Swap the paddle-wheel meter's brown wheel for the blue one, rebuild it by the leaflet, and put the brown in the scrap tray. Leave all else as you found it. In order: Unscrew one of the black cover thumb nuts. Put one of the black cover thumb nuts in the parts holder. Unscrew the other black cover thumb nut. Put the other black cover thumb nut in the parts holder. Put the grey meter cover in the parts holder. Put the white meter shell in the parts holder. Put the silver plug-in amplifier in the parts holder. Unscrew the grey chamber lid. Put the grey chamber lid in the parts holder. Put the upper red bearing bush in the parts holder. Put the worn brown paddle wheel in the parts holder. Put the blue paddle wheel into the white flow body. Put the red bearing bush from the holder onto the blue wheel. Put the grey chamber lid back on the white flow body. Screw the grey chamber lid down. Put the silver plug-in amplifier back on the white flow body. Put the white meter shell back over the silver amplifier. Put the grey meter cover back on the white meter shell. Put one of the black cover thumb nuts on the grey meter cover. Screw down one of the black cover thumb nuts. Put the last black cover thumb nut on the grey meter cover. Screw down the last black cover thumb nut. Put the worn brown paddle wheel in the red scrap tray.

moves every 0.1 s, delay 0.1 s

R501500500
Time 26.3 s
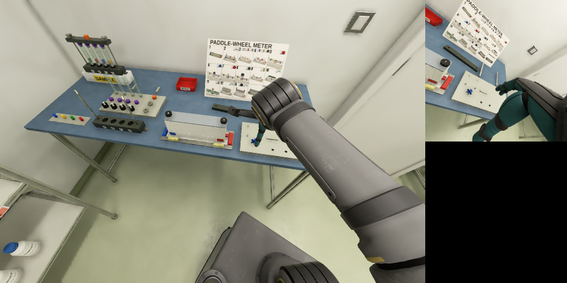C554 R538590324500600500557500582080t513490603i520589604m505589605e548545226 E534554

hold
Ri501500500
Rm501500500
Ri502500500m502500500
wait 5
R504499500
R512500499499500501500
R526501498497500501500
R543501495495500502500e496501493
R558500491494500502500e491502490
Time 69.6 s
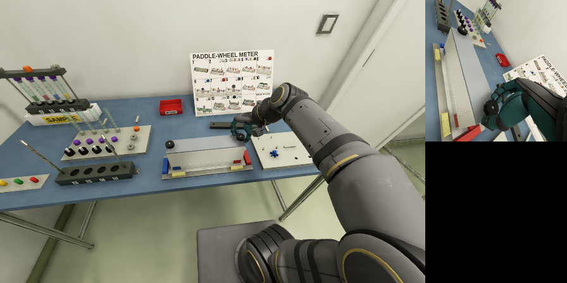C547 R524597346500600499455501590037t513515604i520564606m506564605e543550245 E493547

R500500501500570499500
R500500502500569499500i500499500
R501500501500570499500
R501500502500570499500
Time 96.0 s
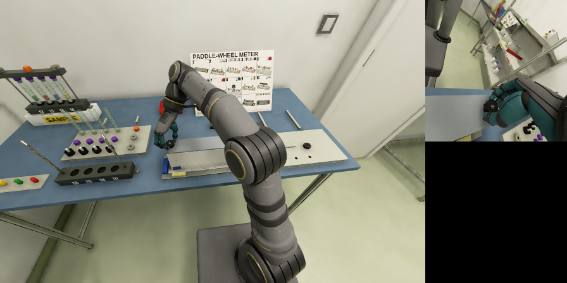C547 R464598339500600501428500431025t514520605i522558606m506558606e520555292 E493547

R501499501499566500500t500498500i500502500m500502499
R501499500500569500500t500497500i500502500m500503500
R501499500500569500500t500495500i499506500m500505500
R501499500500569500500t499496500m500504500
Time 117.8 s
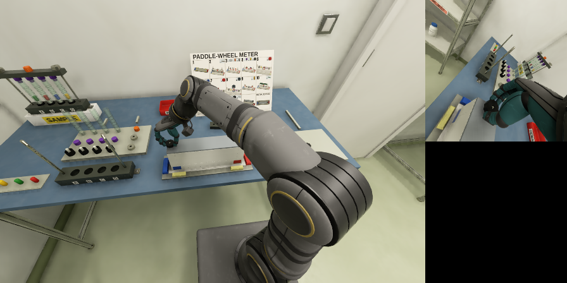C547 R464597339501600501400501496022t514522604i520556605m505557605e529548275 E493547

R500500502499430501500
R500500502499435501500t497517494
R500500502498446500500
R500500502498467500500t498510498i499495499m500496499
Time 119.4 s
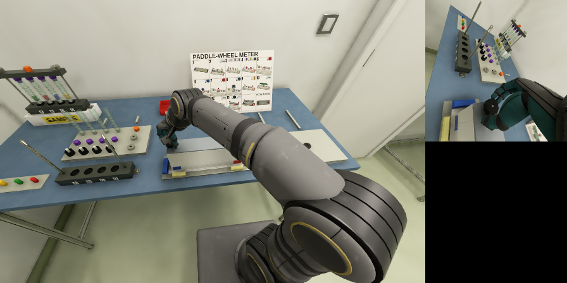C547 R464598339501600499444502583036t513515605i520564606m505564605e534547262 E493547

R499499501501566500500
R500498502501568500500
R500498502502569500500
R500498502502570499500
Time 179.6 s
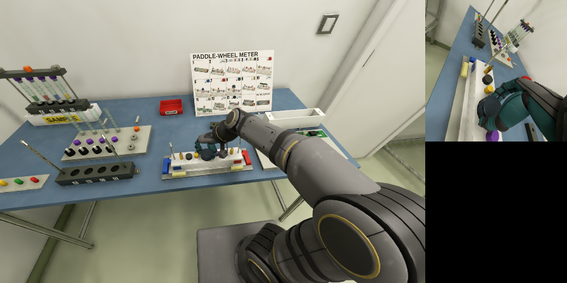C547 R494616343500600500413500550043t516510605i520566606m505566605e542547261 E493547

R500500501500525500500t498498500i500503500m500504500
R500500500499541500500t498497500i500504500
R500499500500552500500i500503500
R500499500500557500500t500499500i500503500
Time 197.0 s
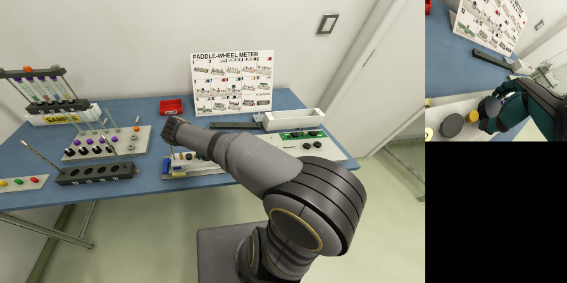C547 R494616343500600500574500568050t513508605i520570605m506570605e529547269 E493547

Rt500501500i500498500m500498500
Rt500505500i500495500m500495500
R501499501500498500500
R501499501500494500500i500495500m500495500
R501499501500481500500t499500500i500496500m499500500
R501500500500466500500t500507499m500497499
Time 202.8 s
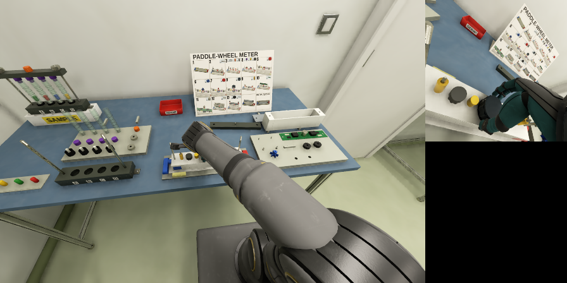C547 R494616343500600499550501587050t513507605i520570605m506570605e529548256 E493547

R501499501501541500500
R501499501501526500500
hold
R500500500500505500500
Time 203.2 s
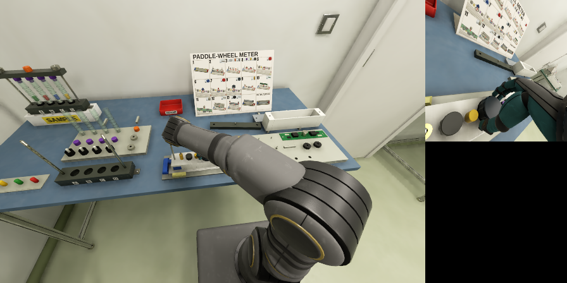C547 R494616343500600501573499568050t513507605i520570605m506570605e529547268 E493547

hold
hold
hold
Rt500504500i500495500m500495500
R501500501500499500500
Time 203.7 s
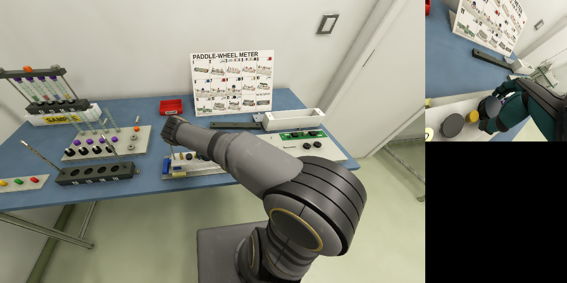C547 R494616343500600500574500567047t513509605i520568605m505569605e529547269 E493547

R501500501500497500500i500495500m500495500
R501500500500493500500t500504500i500496500m500501500
R500499500500481500500i499498500m500498500
R500500500499466500500t500511499i499495500m500495499
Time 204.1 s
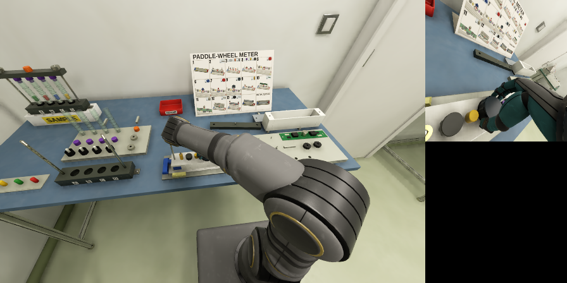C547 R494616343500600500568500573044t513510605i520566606m505568605e529547266 E493547

R501500500499450500500t501518497i499491499m500490498
R501500500500439500500t501519497
R501499501501435501500t501520496i499488498m500488497
R501499501501435501500t500519496
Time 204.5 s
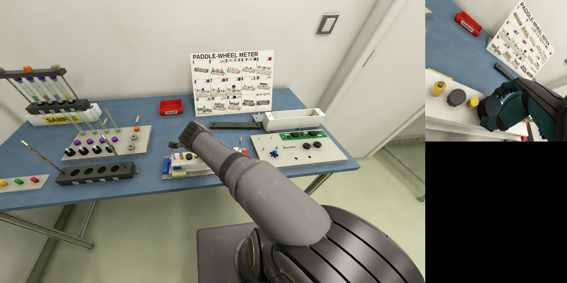C547 R494616343500600499501501600041t514512605i520565606m505566605e531549251 E493547

R501499502500437501500
R501499502500439500500t500520496
R501500502500441500500
R501500502500445500500
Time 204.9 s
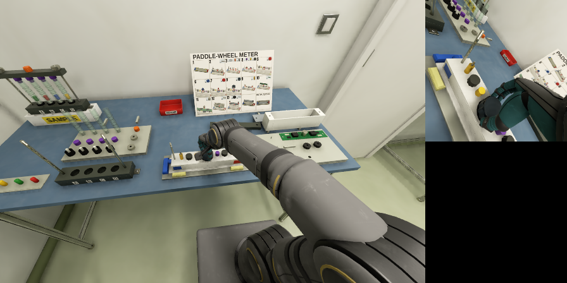C547 R494616343501600500442501582041t514511605i520564605m505565605e541548254 E493547

R501499502500455501500t499521496i499490498m500491498
R501499502500469501500
R501499502500483501500
hold
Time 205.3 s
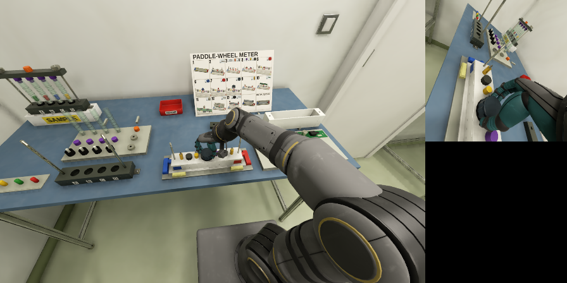C547 R494616343500600500413500549041t514511605i521564605m506565605e542547261 E493547

R500500502
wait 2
R500499502
R501497502
R501495502
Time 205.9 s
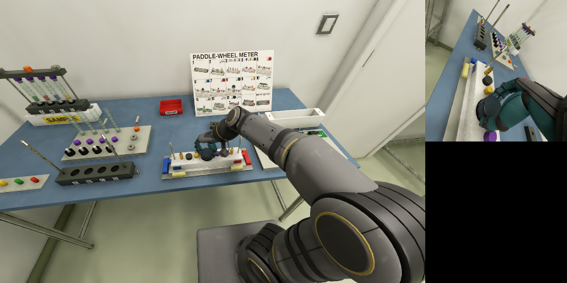C547 R494616343500600500412500548041t514511605i521564605m506565605e542547261 E493547

R501494502t497521496
R500494501
R500494500
R500495500t502520496
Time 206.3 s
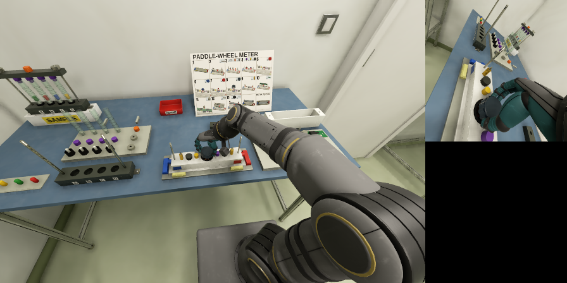C547 R494614343500600500413500548041t511511604i521564605m506566605e542547261 E493547

hold
hold
hold
R500490501
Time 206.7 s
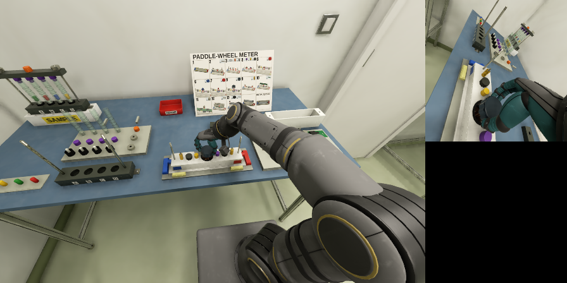C547 R494613343500600500413500549041t511511604i521564605m506566605e542547261 E493547

R500480501t503521496
R501465501
R502455501
R505446503
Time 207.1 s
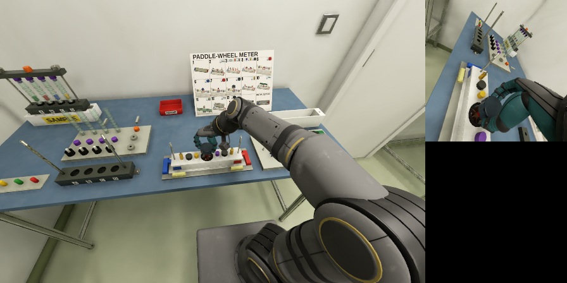C547 R494603343500600500413500548041t512511604i521564605m506566605e543548259 E493547

R511444506
R528458514500503500500t503520496
R544476522500505500500
R556492528500507500500
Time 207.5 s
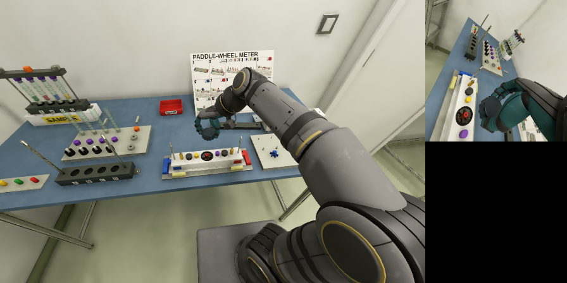C547 R499588346500600500413500550041t512512604i521564605m506566605e543548260 E493547

R560498530500507500500
R561500530500507500500
R561501530500507499500
R562502529500507499500
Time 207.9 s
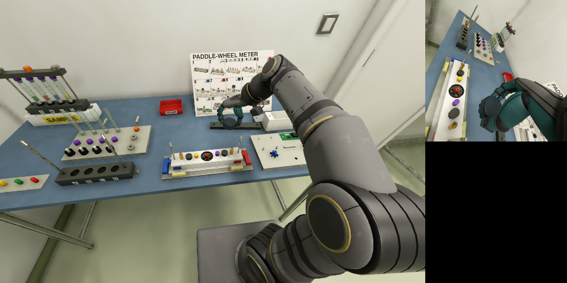C547 R519587355499600500418499557041t513512604i521564605m506566605e539547266 E493547

R562503527500507499500
R563506521500507500500
R564511513500507500500
R563517501500508500500
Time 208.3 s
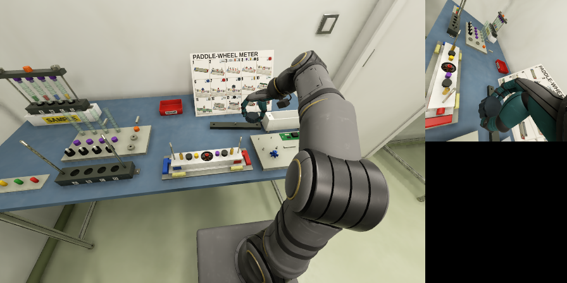C547 R541589364500600500422500563041t513512604i521564605m506566605e536548278 E493547

R562522491500508500500
R558525482500508500500
R557527478500507499500
R556528476500507499500
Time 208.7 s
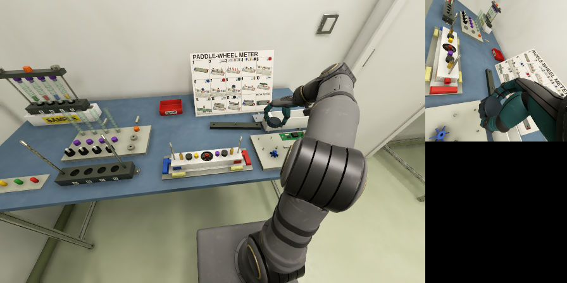C547 R564597359499600500429499571041t513512604i521564605m506566605e538549280 E493547

R556529476500507499500e506504512
R555529476500507500500t503520496m499490497e507506518
R553530477500507500500
R543532481500505499500
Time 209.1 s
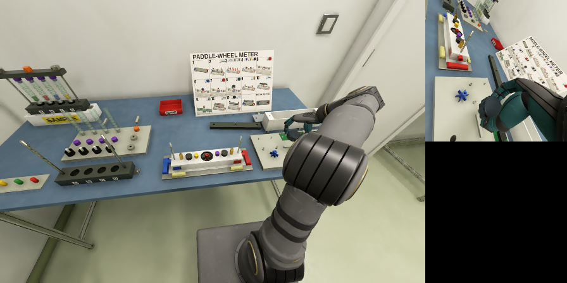C547 R582607351499600500435499576041t514512604i521564605m505565605e541551286 E493547

R532534486499504499500
R517533492
R508528497
R502521499
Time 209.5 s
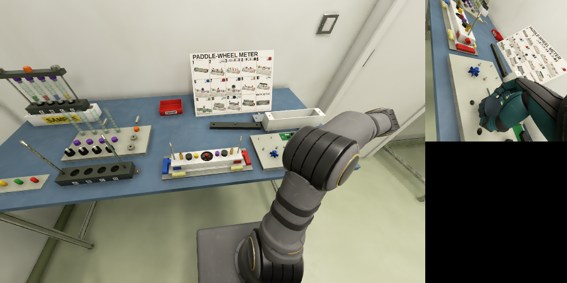C547 R591617347500600500438500578041t514512604i521564605m504565605e544553291 E493547

R500514500t500520496m501491498
R500508501
R500505501
hold
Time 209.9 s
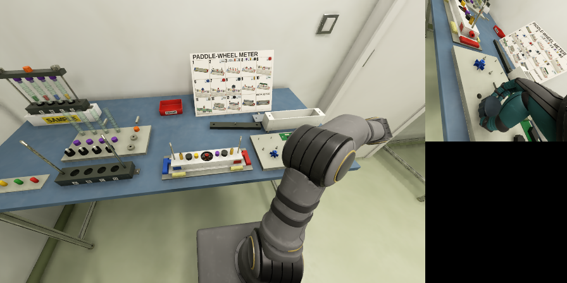C547 R591622347500600500438500578041t514512604i521564605m505565605e544554292 E493547

hold
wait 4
R499500500
hold
hold
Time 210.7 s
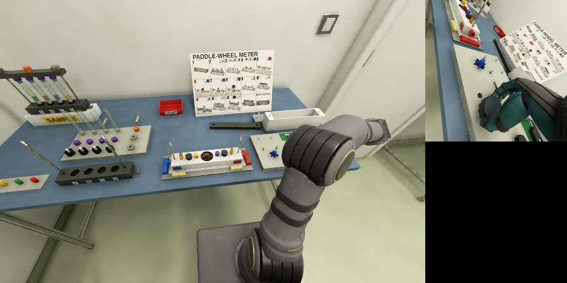C547 R591623347500600500438500578041t514512604i521564605m505565605e544554292 E493547

hold
Rt500515498i499492499m500493499
Rt500505500i499497500m500497500
Rt500499500i500501500m500501500
Rt500499500i500501500m500501500
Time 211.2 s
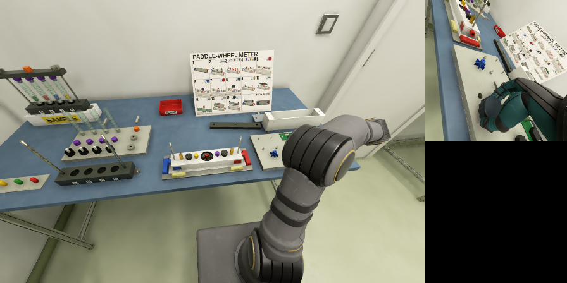C547 R591623347500600500438500578044t513510604i521565605m505566605e544554292 E493547

Rt500499500i500502500m500502500
Rt500498500i500502500m500502500
Rt500495500i500507500m500506500
hold
Rt500498500m500504500
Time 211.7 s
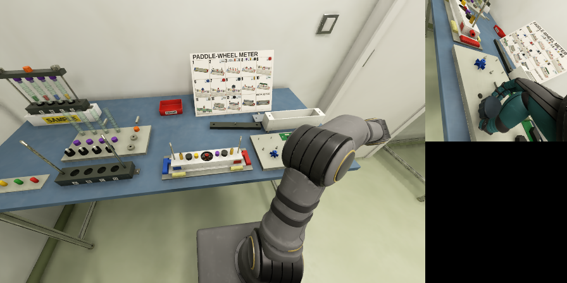C547 R591623347500600500438500578054t513505604i521572605m505572605e544554292 E493547

Ri499501500
R500498500
R500490500
R499480501t500503500i500498500m500497500
R496467502t500509500i500492500m500492500
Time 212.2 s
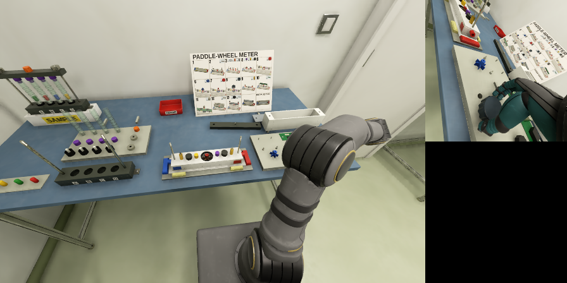C547 R591621347500600500438500578054t513506604i520572605m505573605e544553291 E493547

R490458504t500512500i500489500m500488500
R476456509500497500500t499512500i500488500m500488500
R461460515500495500500t500507500i500495500m500496500
R449466519500493500500t500504499i500497499m500498499
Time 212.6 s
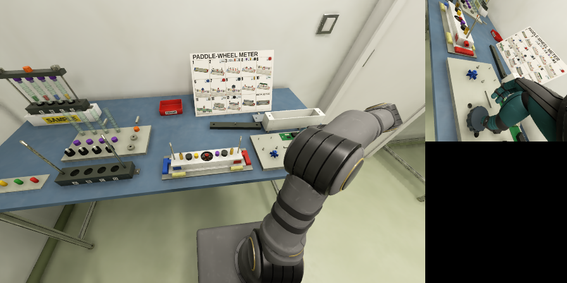C547 R586608349500600500437501577031t513517605i520561606m505561605e541551285 E493547

R444468521500494501500t500499500i500497500m500498500
R443470521500494501500t500501500i500498500m500498500
R442472519500494501500t500506499i500497499m500497499
R440476514501493500500t500501500i500498500m500498500
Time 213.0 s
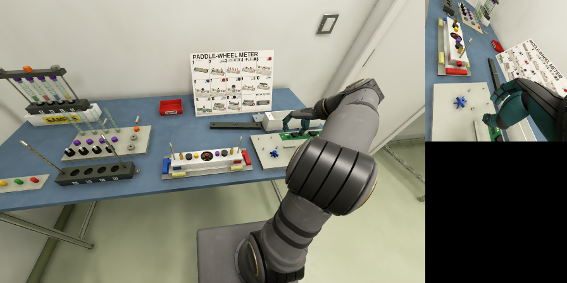C547 R567597356500600499431501573027t513519604i520558605m505559605e539548277 E493547

R437480508501493500500t500502500m500499500
R435486499500494501500t500507499i499496500m500496500
R435490492500495501500t500501500i500499500m500499500
R435495486500495501500t500508498i500496499m500496499
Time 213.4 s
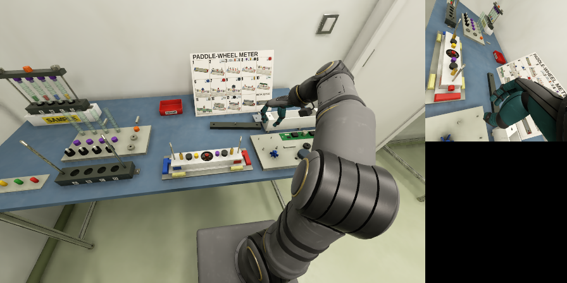C547 R543590357500600500426500567017t513525604i519555605m505556605e539547269 E493547

R436497482500495500500t500497501i501502501m500501501e513501470
R436499481500495500500
R436499480500495501500i500503500
R436499481500495501500i500501500m500501500
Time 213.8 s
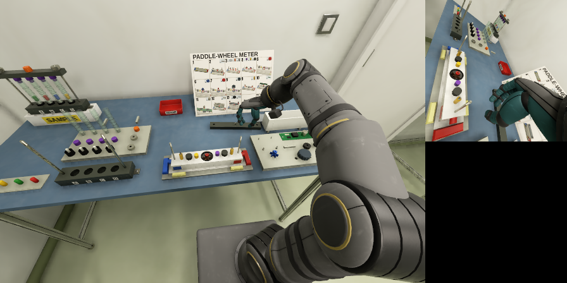C547 R521589351501600500422500562021t513523604i520556606m505556606e543548259 E493547

R437501481500495501500
R439509481500495500500
R445520483500496500500
R460534488500497501500
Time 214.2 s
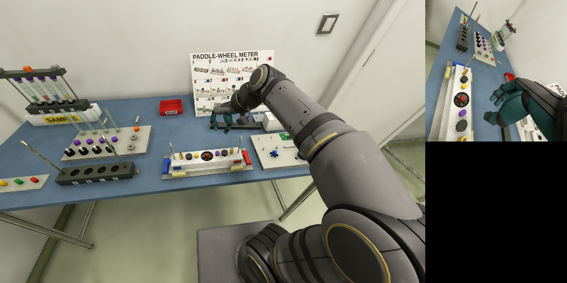C547 R500592345501600500418500558022t513522605i520557606m505557605e544548257 E493547

R477544493
R492546498
R498541499
R501531500
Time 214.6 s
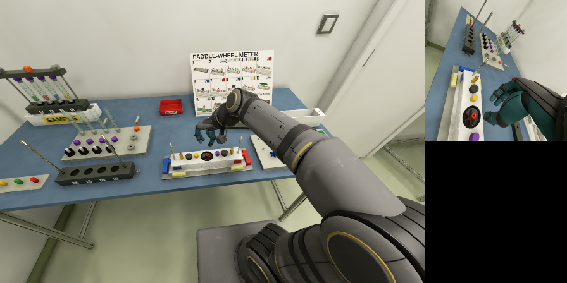C547 R494605343500600500418500557022t513522605i520557606m505557605e543548258 E493547

R501521501500500500500
R501512501
R500506501
hold
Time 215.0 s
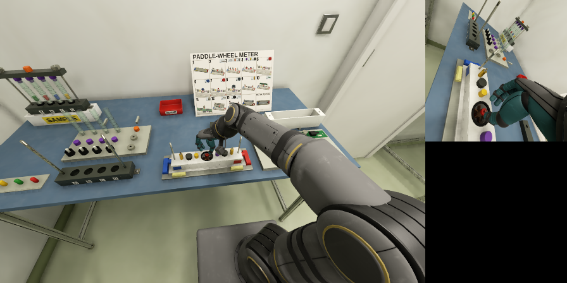C547 R494612343500600500418500557022t513522605i520557606m505557605e543548259 E493547

hold
hold
R502504500
R502508500t500504500i500496500m500497500
R502512500t500504499i500497499m500498499
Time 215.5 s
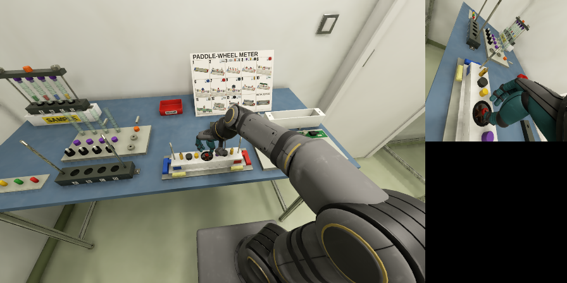C547 R494614343500600500418500557019t513524605i520555606m505555605e543548259 E493547

R501512500t500507498i499496499m500497499
R501509500t500501500i500499500m500499500
R501506500t500503500i500498500m500498500
Rt500503500i500497500
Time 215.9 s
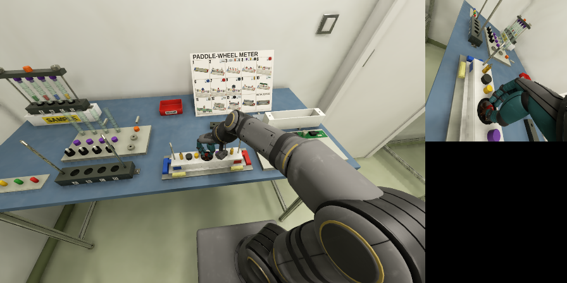C547 R494617343500600500418500557013t513527604i520552605m505553605e542548260 E493547

Rt500504499m500498499
Rt500498500i500501500m500500501
Ri500499501m500498501
R500500501i500496501m500496501
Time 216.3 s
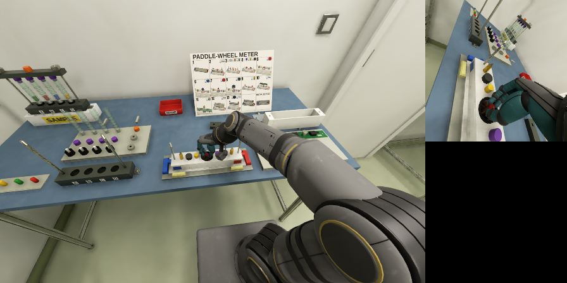C547 R494617343500600500418500557012t513526604i520551606m505552606e542548260 E493547

Ri500495500m500495500
Ri500493499m500494499
Rt500499500i500493499m500494499
Ri500495500m500495500
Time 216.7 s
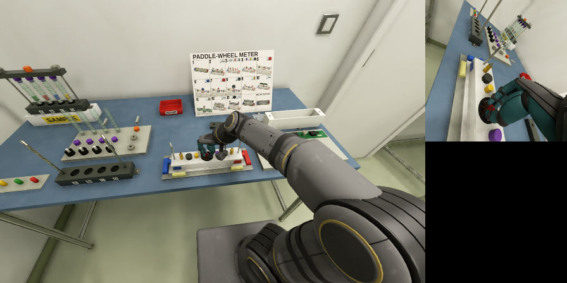C547 R494617343500600500418500557007t513525604i520544606m505546605e542548260 E493547

Rt500502500i499499500m500499500
Rt500506499i499498498m500498498
hold
Rt500504499m500499498
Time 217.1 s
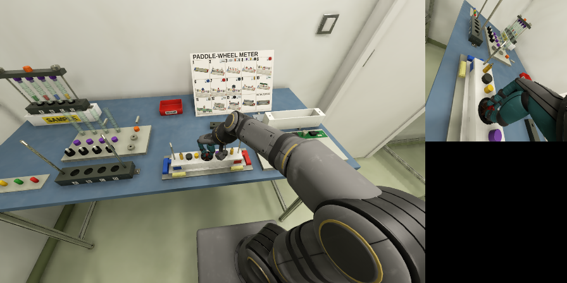C547 R494617343500600500418500557006t513527604i520544605m505546605e542548260 E493547

hold
hold
hold
R501496501
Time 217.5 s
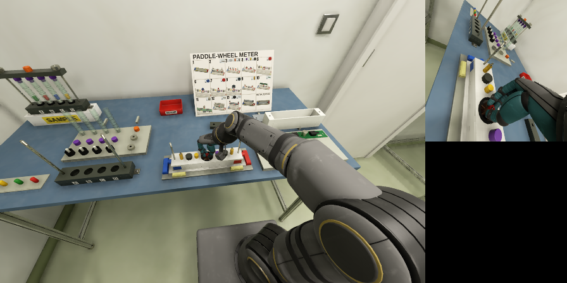C547 R494617343500600500418500557006t513527604i520544605m505546604e542548260 E493547

R501492501
R501484501
R500477500t501504499m500498500
R500466500
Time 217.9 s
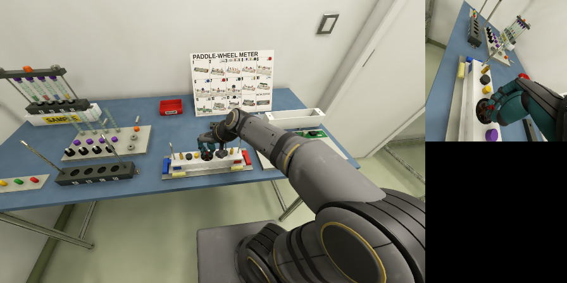C547 R494612343500600500418500557006t513527604i520544605m506546605e543548259 E493547

R501457501
R507448503
R516445505
R532456509499502500500
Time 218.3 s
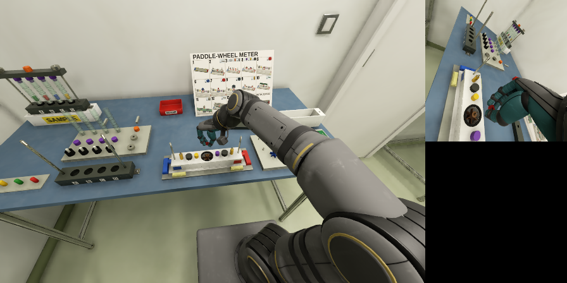C547 R496597343500600501418500557006t513527604i520544605m506546605e544548256 E493547

R547472514499505500500
R559488517499507500500
R563496519500507500500
R565500518500506500500
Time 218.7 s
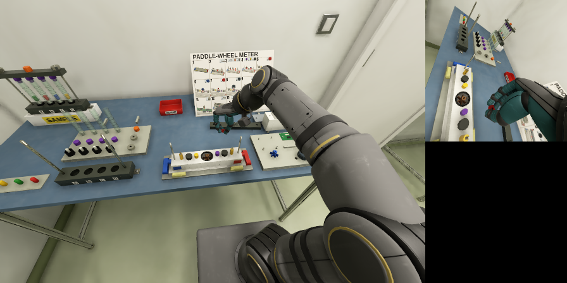C547 R513590348499600500421500562006t513527604i520544605m506546605e544548257 E493547

R565503518500506499500
R564509517500507499500
R562516516500508499500
R555528513500510500500
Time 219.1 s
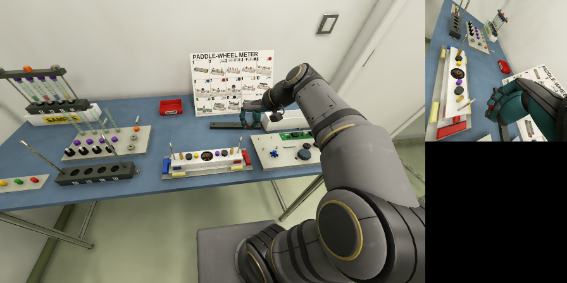C547 R535592354500600500427500568006t513527604i520544605m506546605e542547262 E493547

R548539510500511500500
R538547506500511499500
R528550503500510499500
R518546502500507499500
